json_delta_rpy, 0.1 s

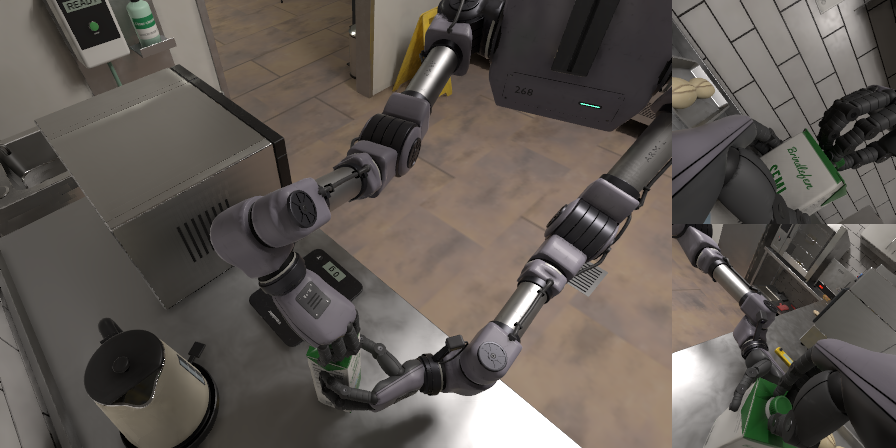R 678 -172 239, 0 0 -100, 5 100 0, 18, tips 15 30 124, 22 62 126, 5 64 125, -12 56 122, -30 57 109. L 679 -164 169, -1 -99 14, -100 1 0, 62, tips 16 -8 125, 24 -85 125, 5 -85 125, -14 -85 122, -36 -83 109. Base. Camera 912 -1 812, -56 -37 -74, -50 87 -5

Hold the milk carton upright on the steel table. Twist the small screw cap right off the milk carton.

{"right": {"grip": 0.03}, "left": {"grip": 0.49, "little": {"little_x": 0.0, "little_y": -0.9, "little_z": 0.1}}}
